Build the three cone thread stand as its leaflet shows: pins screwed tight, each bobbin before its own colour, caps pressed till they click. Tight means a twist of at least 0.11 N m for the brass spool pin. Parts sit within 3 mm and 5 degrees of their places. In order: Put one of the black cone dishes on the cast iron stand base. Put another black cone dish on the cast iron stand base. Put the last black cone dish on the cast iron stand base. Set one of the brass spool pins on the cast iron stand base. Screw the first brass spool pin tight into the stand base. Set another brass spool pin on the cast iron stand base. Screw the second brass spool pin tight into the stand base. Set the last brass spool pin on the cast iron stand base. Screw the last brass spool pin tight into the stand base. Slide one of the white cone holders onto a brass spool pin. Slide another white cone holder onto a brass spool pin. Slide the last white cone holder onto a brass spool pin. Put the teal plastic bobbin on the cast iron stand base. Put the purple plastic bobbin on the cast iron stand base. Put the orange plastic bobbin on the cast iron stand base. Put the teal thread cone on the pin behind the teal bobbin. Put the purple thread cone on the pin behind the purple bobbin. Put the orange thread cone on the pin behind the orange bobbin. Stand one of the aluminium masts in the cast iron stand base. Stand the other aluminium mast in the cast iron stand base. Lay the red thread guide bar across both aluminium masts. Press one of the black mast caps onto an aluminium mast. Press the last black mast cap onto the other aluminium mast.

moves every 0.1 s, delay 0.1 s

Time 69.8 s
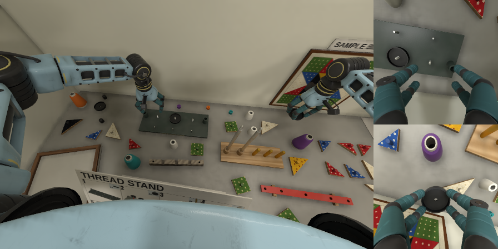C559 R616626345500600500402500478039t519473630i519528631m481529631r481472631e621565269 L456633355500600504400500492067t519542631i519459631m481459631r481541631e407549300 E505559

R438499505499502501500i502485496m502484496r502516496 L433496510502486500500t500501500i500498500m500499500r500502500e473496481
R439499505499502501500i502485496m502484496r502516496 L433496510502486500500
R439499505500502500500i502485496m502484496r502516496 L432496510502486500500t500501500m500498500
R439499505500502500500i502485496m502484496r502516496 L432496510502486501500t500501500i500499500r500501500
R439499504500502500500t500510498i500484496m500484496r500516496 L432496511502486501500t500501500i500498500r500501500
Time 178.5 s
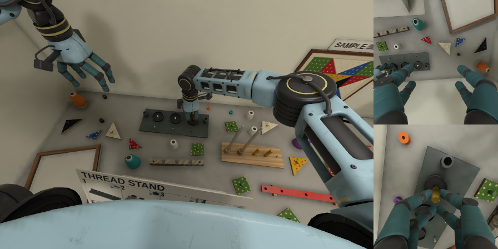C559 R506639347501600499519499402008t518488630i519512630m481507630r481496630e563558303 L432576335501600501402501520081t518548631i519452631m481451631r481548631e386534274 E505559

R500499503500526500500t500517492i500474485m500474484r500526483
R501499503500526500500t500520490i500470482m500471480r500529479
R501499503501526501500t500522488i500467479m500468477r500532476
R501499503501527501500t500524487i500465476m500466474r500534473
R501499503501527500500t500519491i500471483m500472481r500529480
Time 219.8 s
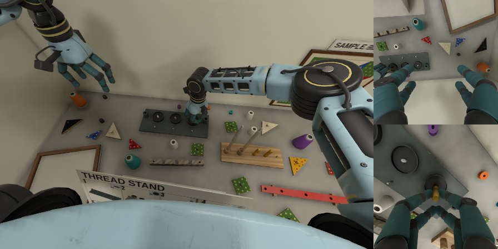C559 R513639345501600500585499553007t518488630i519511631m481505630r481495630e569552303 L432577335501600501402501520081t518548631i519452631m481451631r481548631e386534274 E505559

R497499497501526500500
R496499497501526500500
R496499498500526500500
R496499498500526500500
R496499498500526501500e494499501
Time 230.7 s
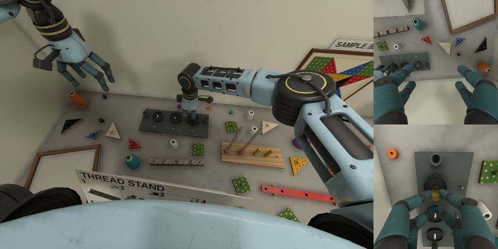C559 R506638348501600499485499401007t517488629i519511630m481504631r481494630e562558303 L432576335501600501402501520081t518548631i519452631m481451631r481548631e386534274 E505559

R502500503500527500500e495500499
R502500503500527500500e495499499
R502500502500527500500
R503500502500527500500
R504500502500527500500
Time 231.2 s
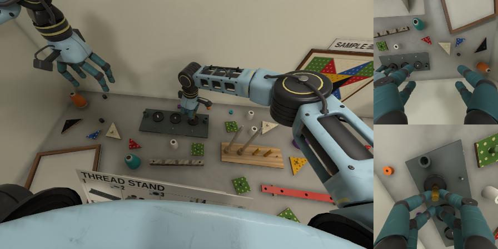C559 R506638350500600499452499413006t516488629i519511630m481504631r481494630e561558303 L432576335501600501402501520081t518548631i519452631m481451631r481548631e387534274 E505559

R505500501501527500500
R505500501501527500500t503522488i499466476
R506500501501527500500i498466476
R506500500500527500500i498467477
R508499499500527500500i498468478e500499500
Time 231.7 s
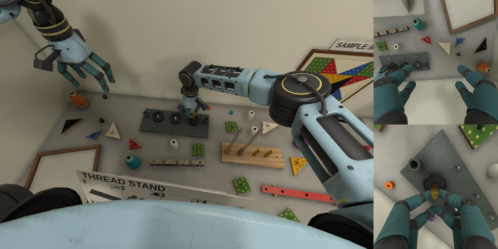C559 R506638351500600500424500435004t518489629i519509629m481504631r481494630e561558302 L432577335501600501402501520081t518548631i519452631m481451631r481548631e387534273 E505559

R508499498500527500500t501521489i498468478e500498500
R508499497500527500500i498468478
R508499495499526500500
R508498494499526500500
R508498494499526500500
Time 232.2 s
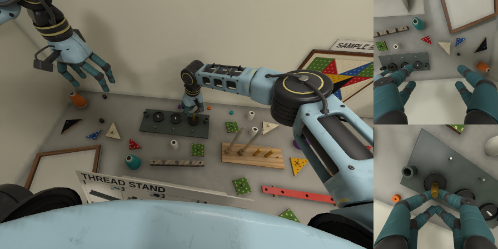C559 R508638352499600500406499465002t517490629i519509629m481504631r481494630e562558302 L432577334501600501402501520081t518548631i519452631m481451631r481548631e387534273 E505559

R508499494500526500500
R508499494500526500500
R507499494500527500500
R507498493499526500500t502519489i500469478m500464471r500536472e501498500
R506498493499526500500e500497500
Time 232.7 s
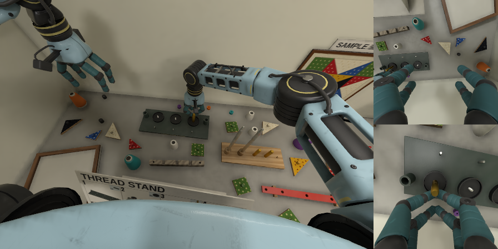C559 R509638353499600500400499500000t517493628i519507629m481504631r481494630e564557302 L432577334501600501402501520081t518548631i519452631m481451631r481548631e387534272 E505559

R506498492499526500500
R505498491499526500500
R504498492499526500500r500537472
R503498492499526500500t501496504i500507503m500500501r500501500
R503498492500526500500
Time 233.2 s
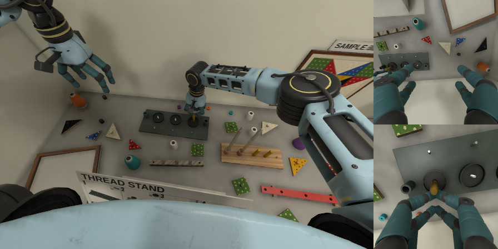C559 R511639353499600500406499535000t518495627i519504628m481504631r481494630e565557302 L432577334501600501402501520081t518548631i519452631m481451631r481548631e386534273 E505559

R503499492500526500500t501498503r500502500
R502500492500526500500t501501502m500498499
R502500492499526500500t501502502i500502501
R501500492499526500500t502507496i500485493m500482490r500517491e501498500
R500501492499526500500t502517490i500471483m500469479r500531480e501497500
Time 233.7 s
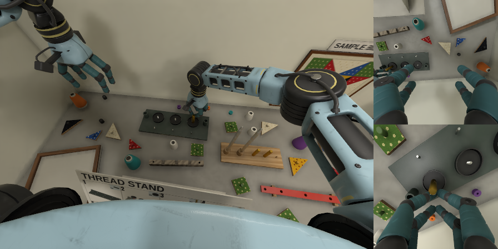C559 R513638352499600501424499565000t516496631i519510631m481506632r481493632e566557303 L432577335501600501402501520081t518548631i519452631m481451631r481548631e386534273 E505559

R499501492500526500500t502522484i500463474m500462469r500539470
R498500491500526500500i500466475m500463470
R497500491500526500500r500537471
R496499492500526501500
R496499492500526501500t503521486
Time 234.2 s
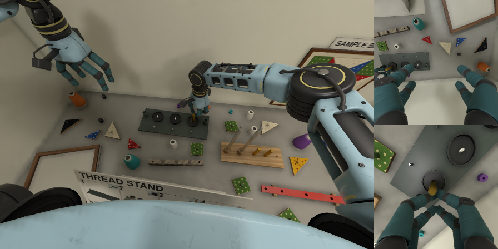C559 R514637351500600501451499587000t516497629i519506629m481505631r481496631e568554303 L432576335501600501402501520081t518548631i519452631m481451631r481548631e385534273 E505559

R495499492500526501500
R495500492500526500500
R494500491500526500500
R493500491500526500500e498498500
R492500492500526500500e496497500
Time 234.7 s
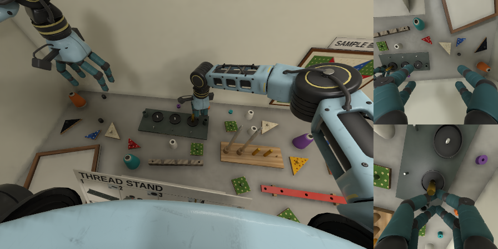C559 R515637350500600501485499599000t516497629i519506629m481505631r481496631e569554303 L432576335501600501402501520081t518548631i519452631m481451631r481548631e385534274 E505559

R491499493500526500500m500460469 L497500499500500500500
R491500493500526500500
R490500493500526500500
R489500494500526500500
R488500495500522500500
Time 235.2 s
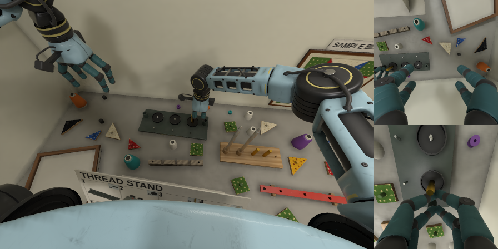C559 R515639348500600501520499598000t516497629i519506629m481504632r481495631e570554303 L431577335500600501402500520081t518548631i519452631m481451631r481548631e385534274 E505559

R488499497500515500500m500463469
hold
hold
hold
hold
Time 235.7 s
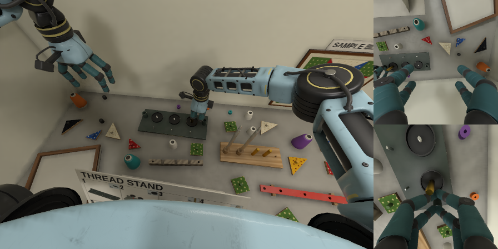C559 R515639348500600500536500593000t516497629i519506629m481504632r481495631e570554303 L431577335500600501402500520081t518548631i519452631m481451631r481548631e385534274 E505559

hold
R491499498501508500500
R490499496501515500500 L497501499
R490499496500522500500e495498501
R489499496500525500500e493497501
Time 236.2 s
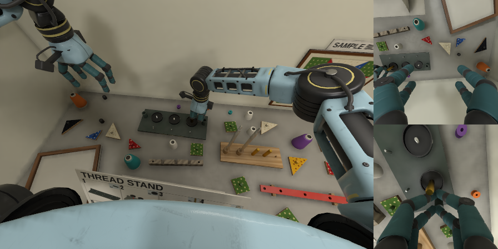C559 R515639347500600501547499588000t516497629i519506629m481504632r481495631e570554303 L431577335500600501402500520081t518548631i519452631m481451631r481548631e385534275 E505559

R488499497500526500500e492497501
R487499498500526500500
R488500499500526500500
R488500499500526500500
R489500499500526500500
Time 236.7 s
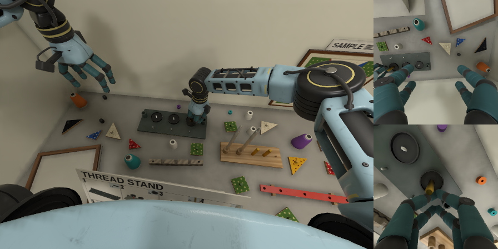C559 R514639346500600501574500567000t516498629i519506629m481504632r481495631e570553304 L432577335500600501402500520081t518548631i519452631m481451631r481548631e385534275 E505559

R489499500500527500500
R489500500500527500500
R490500501500527499500e490498501
R490500502500526499500
R491500503500526499500i500466475
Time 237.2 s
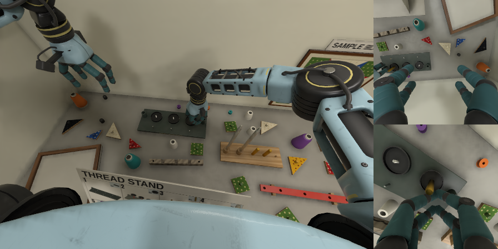C559 R513639344500600501593499537000t516498628i519506630m481504632r481495631e569552305 L432577336501600501402500520081t518548631i519452631m481451631r481548631e386534276 E505559

R491500504500526500500
R491499505500527500500
R492499506500527500500
R493499506500527500500
R494499506500525500500
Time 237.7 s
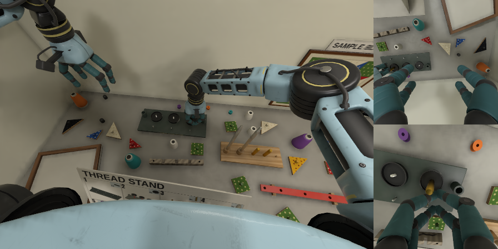C559 R511639344501600500600499503000t516498628i519507630m481504632r481495631e568552305 L432577336501600501402500520081t518548631i519452631m481451631r481548631e386534276 E505559

R495499506500523500500
R497500506500519500500e492498501
R498500505500515500500m500461468e493498501
Rm500463470
Rm500463469
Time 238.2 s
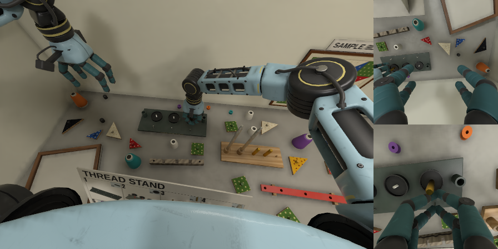C559 R509638343501600500598499478000t516498628i519507630m481504632r481495631e566551305 L432577336501600501402501520081t518548631i519452631m481451631r481548631e387534276 E505559

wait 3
Rt502517489i500469478m500467473r500534474
Rt501504497i500485491m500484488r500517489
Rt502489501i500505499m500506497r500494498
Rt502483503i500513501m500515500r500485500
Rt503481503
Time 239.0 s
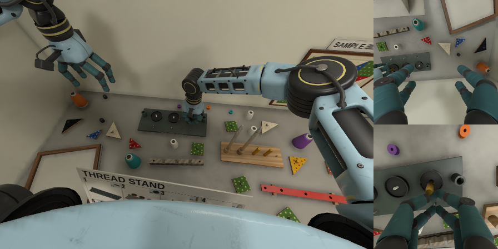C559 R509638343501600500597499477000t516495628i519509629m481507630r481493630e566551305 L432576336501600501402501520081t518548631i519452631m481451631r481548631e386534276 E505559

R501499505501500500500t503481503
Rt503483503i500504501
Rt502483503
Rt502481502i500503500m500503500r500497500
Rt503480502
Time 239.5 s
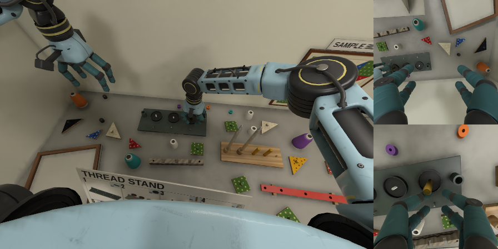C559 R510638343501600500597499476019t517484629i519519631m481520631r481480631e566551305 L432576336501600501402500520081t518548631i519452631m481451631r481548631e386534276 E505559

Rt503483502i500502500
Rt500503500
Rt499510500
Rt499511500
hold
